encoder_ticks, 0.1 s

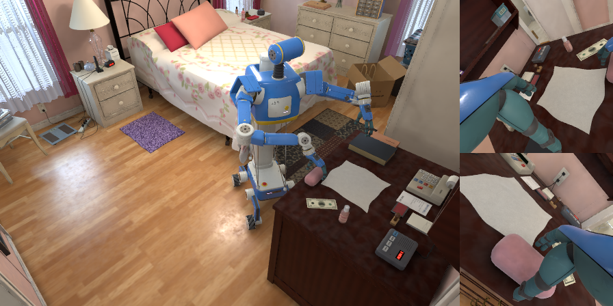R joints 72 33 -70 97 -130 63 -130, 583 65 885, 0 0 -100, 84 54 0, 92, tips 15 -6 124, 21 100 125, 4 101 125. L joints 32 70 6 120 69 -100 34, 508 342 1091, 0 0 -100, -100 0 0, 96, tips 15 12 123, 21 -106 124, 4 -106 125. Torso joints 568. Base. Camera 1683 -674 2121, -74 16 -66, 23 97 -2
2863,2429,1248,3146,574,2765,568,92,15,-6,124,21,100,125,4,101,125,2407,2839,2112,3413,2827,906,2440,96,15,12,123,21,-106,124,4,-106,125,568,0,0,2048

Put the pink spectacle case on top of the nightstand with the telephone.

2841,2419,1233,3134,546,2743,571,91,15,-6,124,21,100,125,4,101,125,2407,2840,2112,3414,2828,906,2440,96,15,12,123,21,-106,124,4,-106,125,568,0,0,2048
